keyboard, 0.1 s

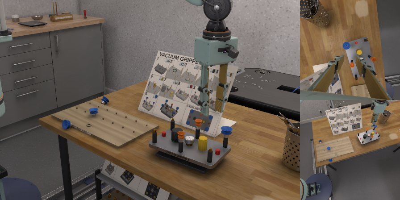R 217 459 1085, 1 100 -1, -86 1 -50, 52. Base. Camera 650, 0 37 93, 100 0 0

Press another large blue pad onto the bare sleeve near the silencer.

> a18 f2 w13
